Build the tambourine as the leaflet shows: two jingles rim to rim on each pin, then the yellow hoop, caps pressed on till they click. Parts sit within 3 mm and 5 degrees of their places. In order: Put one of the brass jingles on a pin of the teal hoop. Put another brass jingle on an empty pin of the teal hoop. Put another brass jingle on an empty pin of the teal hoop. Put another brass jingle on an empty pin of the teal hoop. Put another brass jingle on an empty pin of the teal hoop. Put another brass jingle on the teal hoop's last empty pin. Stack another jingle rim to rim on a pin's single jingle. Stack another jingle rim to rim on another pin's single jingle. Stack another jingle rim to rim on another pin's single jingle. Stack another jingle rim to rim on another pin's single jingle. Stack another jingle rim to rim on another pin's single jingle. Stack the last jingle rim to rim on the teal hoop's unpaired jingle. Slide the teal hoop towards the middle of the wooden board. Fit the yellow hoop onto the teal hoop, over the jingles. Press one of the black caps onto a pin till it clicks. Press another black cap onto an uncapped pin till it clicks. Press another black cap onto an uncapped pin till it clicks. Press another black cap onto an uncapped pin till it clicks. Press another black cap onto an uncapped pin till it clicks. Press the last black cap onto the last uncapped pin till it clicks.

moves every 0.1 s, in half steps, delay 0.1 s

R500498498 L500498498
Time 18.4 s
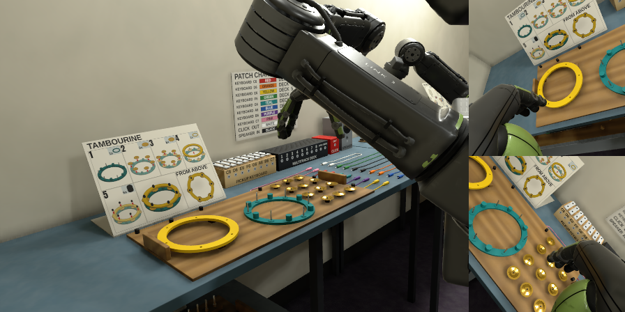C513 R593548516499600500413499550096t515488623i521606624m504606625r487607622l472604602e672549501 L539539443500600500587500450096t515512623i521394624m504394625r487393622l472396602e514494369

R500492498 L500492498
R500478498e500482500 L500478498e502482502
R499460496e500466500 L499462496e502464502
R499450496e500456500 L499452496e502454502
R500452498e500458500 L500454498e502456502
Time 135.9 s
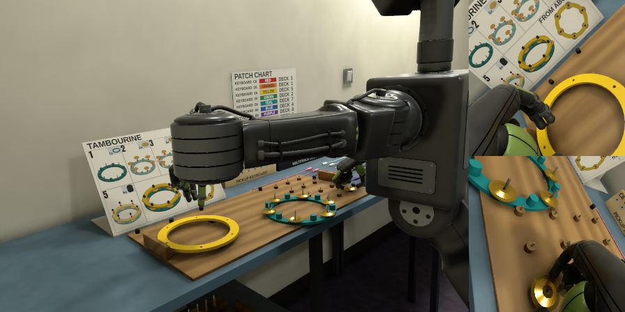C513 R592610553500600500400500505024t516520606i516573608m506543574r490540566l479539560e686534546 L471579465500600500552500414038t515479624i524427625m507427625r490460566l479461560e489528368

Rt500503499i501496498m500500497r500500497l500500497
Rt500504499
Rm500500497r500500497
R500496500m500500497r500500497l501501498
R500492500m500500497
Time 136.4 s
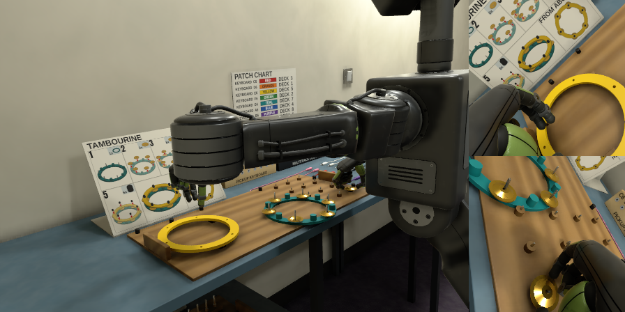C513 R592610553500600500400500505023t516520607i517573608m506543571r490540563l479539557e686534546 L471579465500600500552500414038t515479624i524427625m507427625r490460566l479461560e489528368

R500486500
R499476496r500501498l500501499
R486454488500496500500
R470436477500492500500
R447448458500490500500
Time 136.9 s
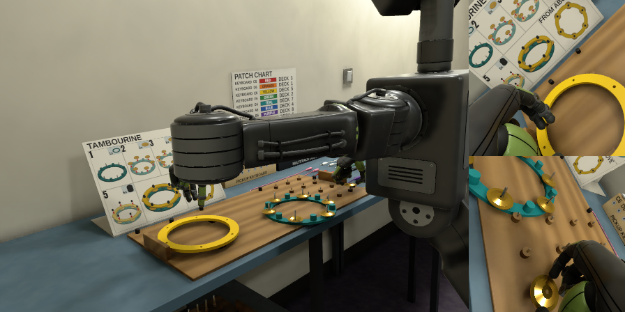C513 R591605552500600500400500504023t516520607i517573608m506543568r490541560l479541555e686533546 L471579465500600500552500414038t515479624i524427625m507427625r490460566l479461560e489528368

R426472441500488500500e429492548
R414490435500488500500
R412496435502488500500
R416500433500488500500
R416498431500488502500
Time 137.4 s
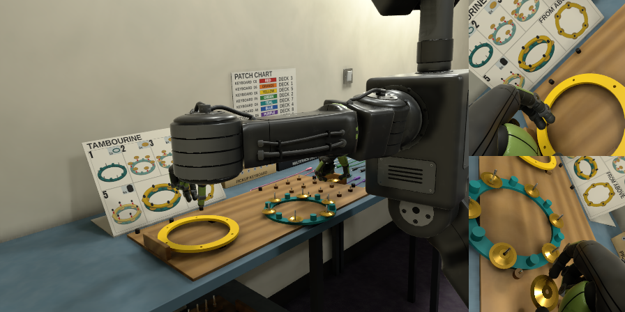C513 R572598538501600500400501494023t516520607i517573608m506543568r490541560l479541555e667532557 L471579465500600500552500414038t515479624i524427625m507427625r490460566l479461560e489528368

R416498433500488502500e385502525
R414496433500486502500
R416498435500488500500
R416498433500488500500
R416498433500488502500e384504486
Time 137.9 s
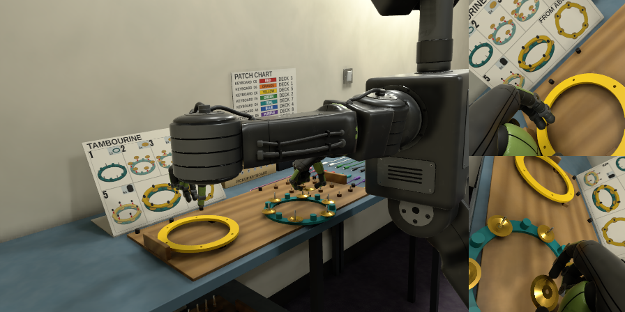C513 R548598520501600500402501482023t516520607i517573608m507543568r490541560l479541555e636533562 L471579465500600500552500414038t515479624i524427625m507427625r490460566l479461560e489528368

R418498432500488502500
R418498434500488502500
R421500436500488502500
R430510445500488502500
R449518458500490502500e438510470
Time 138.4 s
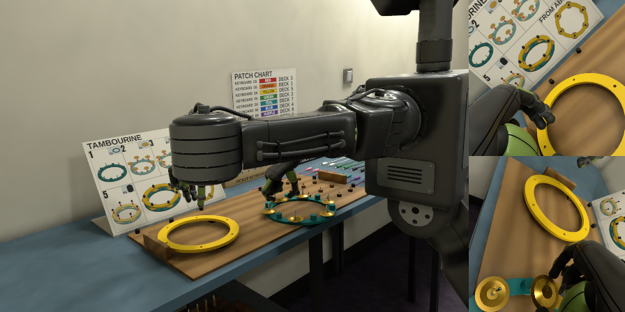C513 R525598502501600500404501471023t516520607i517573608m506543568r490541560l479541555e607535556 L471579465500600500552500414038t515479624i524427625m507427625r490460566l479461560e489528368

R474514478
hold
hold
R504498499
R506496497
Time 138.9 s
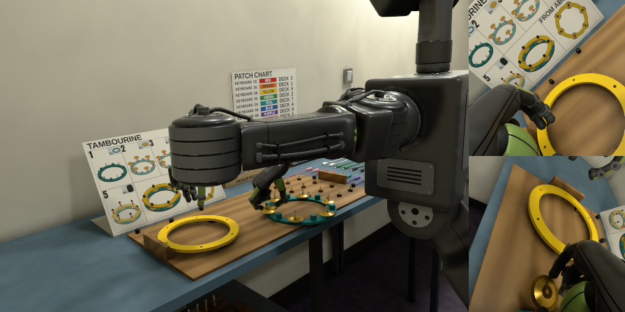C513 R518601496500600500406500467023t516520607i517573608m506543568r490541560l479541555e598536552 L471579465500600500552500414038t515479624i524427625m507427625r490460566l479461560e489528368

R524486496500498500500
R546476495500496500500
R563480492498494500500
R571494488500494500500
R563510490500496500500
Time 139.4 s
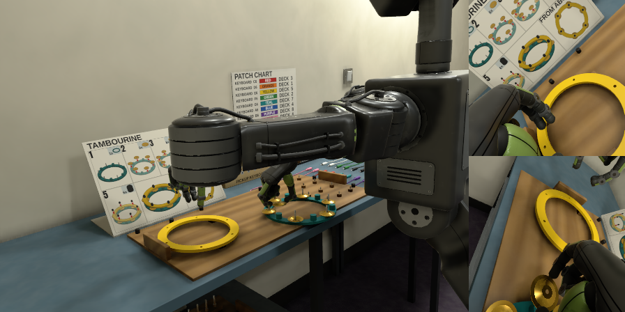C513 R526598495500600500407500464023t516520607i517573608m506543568r490541560l479541555e604535555 L471579465500600500552500414038t515479624i524427625m507427625r490460566l479461560e489528368

R545518491500496500500
R523512494
R508504499
hold
hold
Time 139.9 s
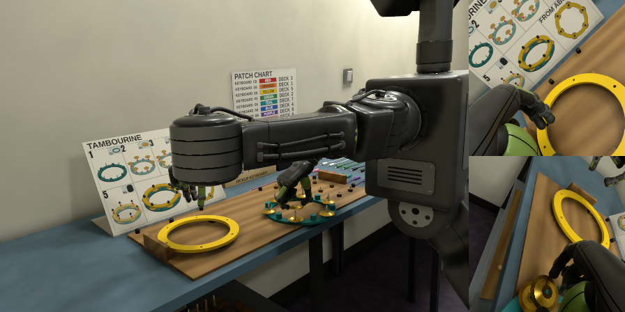C513 R536600493500600500408500462023t516520607i517573608m506543568r490541560l479541555e609538557 L471579465500600500552500414038t515479624i524427625m507427625r490460566l479461560e489528368

hold
hold
R504498501
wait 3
R500506500
R498512498
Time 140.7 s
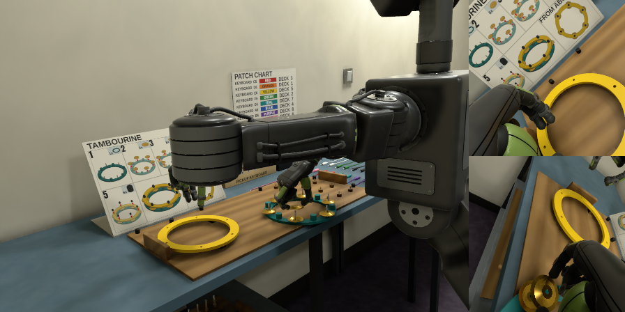C513 R536601493500600500408500462023t516520607i517573608m507543568r490541560l479541555e610537557 L471579465500600500552500414038t515479624i524427625m507427625r490460566l479461560e489528368

R500514498
R502512500
R504514501
R504514499
R502514500
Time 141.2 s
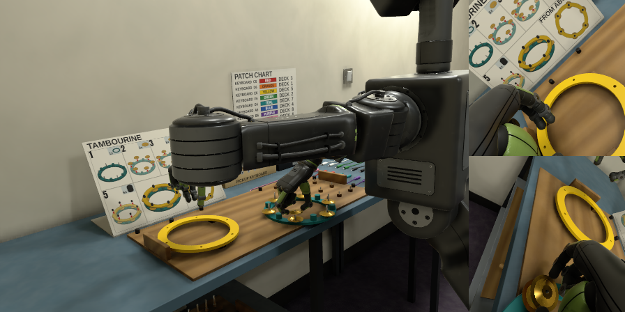C513 R535605493500600500408500461023t516520607i517573608m506543568r490541560l479541555e609540557 L471579465500600500552500414038t515479624i524427625m507427625r490460566l479461560e489528368

R502514500
R502512500
R502508500
R502504502t501503499m500501499r500501500
hold
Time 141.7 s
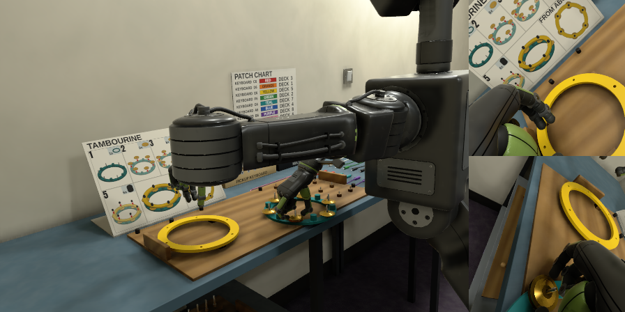C513 R535608493500600500408500462023t516520607i517573608m506543568r490541560l479541555e609543556 L471579465500600500552500414038t515479624i524427625m507427625r490460566l479461560e489528368

hold
hold
Rt500502500i500498500
R502494500t499500500i500500501
R502486500t499498500i500502500e496484501
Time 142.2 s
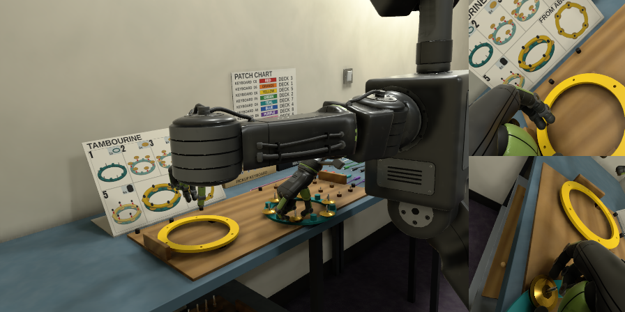C513 R535609493500600500408500462024t517520607i517573608m506544567r490541560l479541555e609543556 L471579465500600500552500414038t515479624i524427625m507427625r490460566l479461560e489528368

R502476502500502500500t498496500i500505499
R496458513500510500500
R488448528500520500500t500497500m500499502r500500502l500499501
R476456551500526500500t501499500i499501500m500499505l500500502
R467474568500530500500m500500505r500500503l500500502
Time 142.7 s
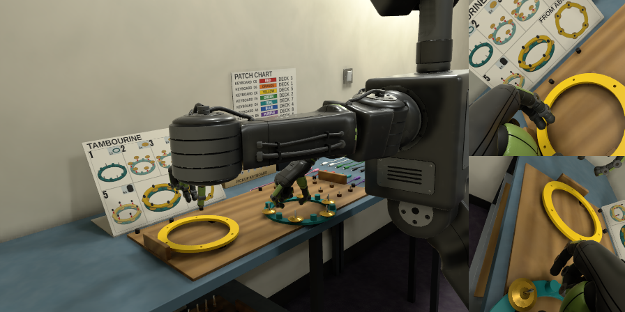C513 R533600497500600500404500471030t515516607i517578607m506544568r490541561l478540555e610538557 L471579465500600500552500414038t515479624i524427625m507427625r490460566l479461560e489528368

R462488579500530500500m500500505l500500502
R462498579500530500500r500500502e500494500
R462510577500530502500r500500502l500500501
R467520568500530502500l500500501
R478540550500528500500
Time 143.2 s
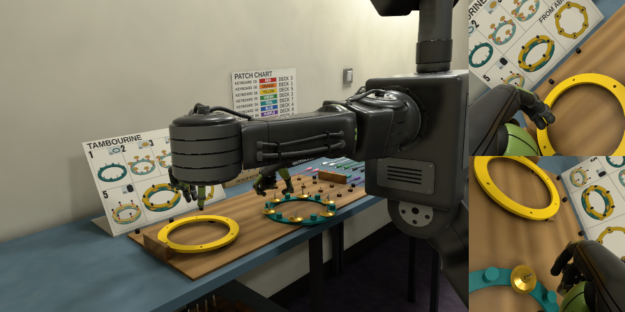C513 R522599518500600499400500499030t516516607i516578607m506543574r490541564l478540558e611536558 L471579465500600500552500414038t515479624i524427625m507427625r490460566l479461560e489528368

R486552529502524500500r500499501
R496542513502514502500
R500522502l501499501
hold
hold
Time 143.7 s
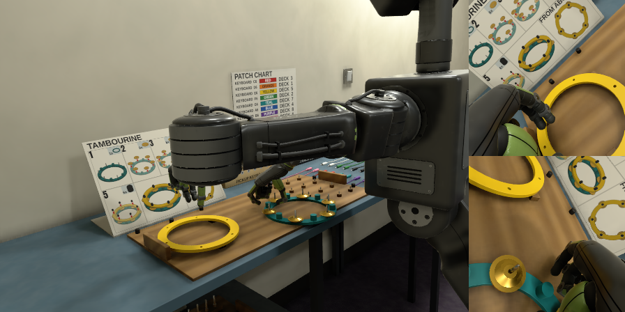C513 R519609524500600500401500513030t516516607i516578607m506543574r490540566l479540559e610543556 L471579465500600500552500414038t515479624i524427625m507427625r490460566l479461560e489528368

R504498499
hold
Rt500505499i500495500
R500498500
R500498498
R500498498t501503500i501495500
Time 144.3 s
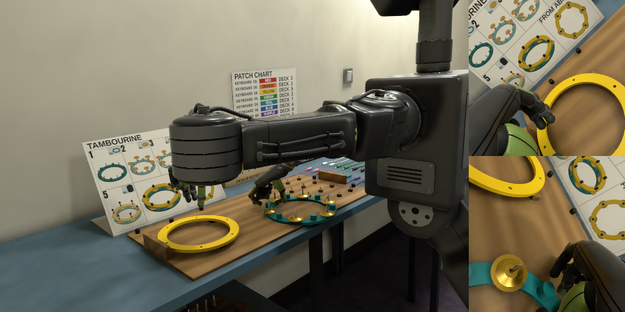C513 R519609524500600500401500513024t516520606i516574607m506543574r490540566l479539559e610544556 L471579465500600500552500414038t515479624i524427625m507427625r490460566l479461560e489528368

hold
Rt501502500i501495500
Rt500502500i500496500
Rt500503500i500496500
Rt500503500i500496500
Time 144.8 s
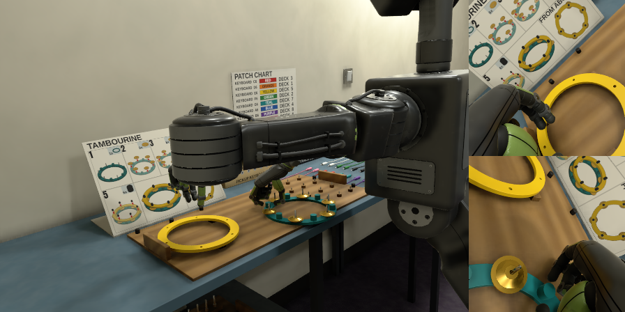C513 R519609524500600500401500513017t517523606i517567607m506543574r490540566l479539559e609544556 L471579465500600500552500414038t515479624i524427625m507427625r490460566l479461560e489528368

Rt500504500i500496500
Rt500504500i500496500
Rt501504500i501496500
R500498500t501503500i501496500
R488498502t501503500i500501500
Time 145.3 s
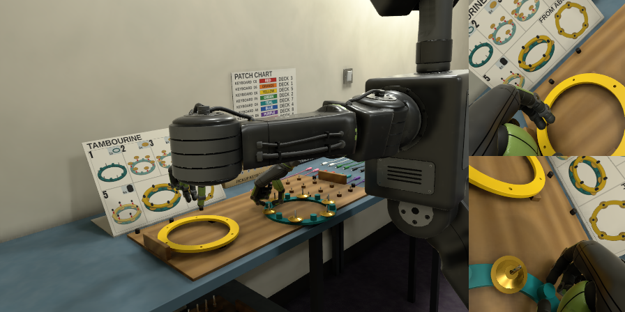C513 R519609524500600500401500513009t517529606i518562608m506543574r490540566l479539559e609544556 L471579465500600500552500414038t515479624i524427625m507427625r490460566l479461560e489528368

R474498504t500503500i500501500
R464496506t500501499i500498499e467492487
R461496506t500504498i501494498m500500498r500500498l500500498
R461498506t500507496i501491496m500500497r500500497
R462498506m500500497l501500497
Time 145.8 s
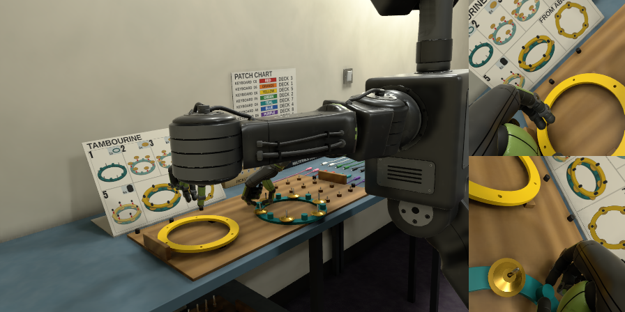C513 R511609525500600500401500513006t518530606i519560607m507543573r490540565l479539558e603543554 L471579465500600500552500414038t515479624i524427625m507427625r490460566l479461560e489528368

R464498506t501509496i502491496m500500497r500500497
R470498505m500500497r500500497l501501498
R482498501m500500497l500500498
Rt500505497i500493497m500500497r500500497l500500498
R502498500m500500497l500500498
